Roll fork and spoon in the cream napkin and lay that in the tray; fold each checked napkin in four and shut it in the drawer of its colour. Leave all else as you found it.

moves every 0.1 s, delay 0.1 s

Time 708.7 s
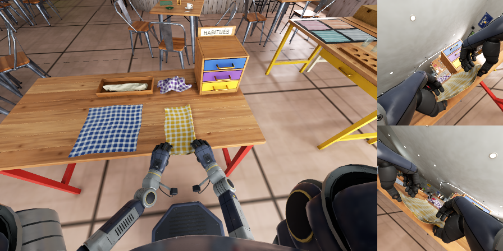C555 R504660330466564569471423558016t515533624i521564625m504564625r488561622l472563609e538619211 L473660326518564574484576437018t515469624i521436625m504436626r487438622l472437610e416620213 E494554

R502501496t500497501i500501500m500499500r500499500l500499500 L500502496t500500501i500501500m500501500r500502500l500502500
R501501497t500502501i500496500m500495500r500496500l500496500 L500501496t500498501i500502501m500504500r500503500l500503500
R501501497i500498501m500496501r500495500l500494500 L500501497t499500501i500501501m500504500r500506500l500506500
R501501497t500504500i500496500m500495500r500495500 L500501498t500495500i500504500m500505500
Rt500505500i500495500m500495500r500494500l501494500 L500501498t500495500i500505500m500505500r500506500l500506500
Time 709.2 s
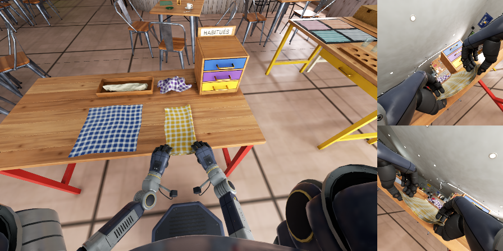C555 R504660329466564569471423558008t515535625i521559625m504558626r488556622l472557609e538618210 L472661325518564574484576437009t515465624i521440625m504442625r487445622l472443610e415620213 E494554

Rt500505500i500495500m500494500r500494500l501494500 Lt500496500i500505500m500504500r500506500l500506500
Rt500504500i500495500m500495500r500494500l500494500 Lt500495500i500505500m500505500r500506500l500506500
Rt500505500i500494500m500494500r500495500 Lt500495500i500506500m500505500
Rt500507499i500494499m500494499 Lt500494500i500506500m500506500
Rt500508499i500492498m500494499 Lt500492499i500508498m500507499
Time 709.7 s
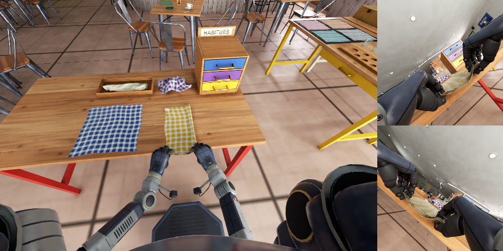C555 R504660328466564569471423557000t515538625i521554627m504552627r487548622l472550609e538618210 L472660324518564574484577438001t515461626i521444627m504446626r487453622l472451610e415619213 E494554

Rt500510497m501495498 Lt500492498i499507498m501503499
Rt502522491i499487495m501492495 Lt501479492i499513495m501507496
Rt503533485i498481492m501489494 Lt503468486i498519492m501510494
Rt504536482i497479491m501487493 Lt504464483i498522491m501512494
L500502499499500500500
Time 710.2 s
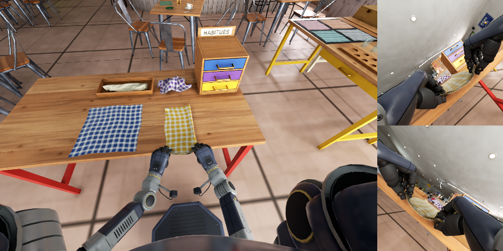C555 R504660328466564569471423557000t514539625i520552626m502552627r487547622l472549609e538618210 L472660325518564575485577438000t516459625i522445627m503447626r487453622l472451610e415619213 E494554

hold
Li499523490
hold
R501498500 L500498500
R501494500 L500494500
